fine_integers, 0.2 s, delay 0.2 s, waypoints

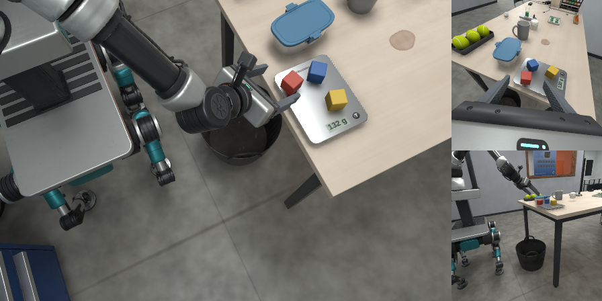R 389 569 858, -23 75 -62, 96 30 0, 92. Camera 676 301 1520, -28 13 -95, 43 90 0
38874,56898,85761,-13813,-18724,-6694,9199

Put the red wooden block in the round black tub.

37816,60759,81725,-13812,-18741,-6712,6776
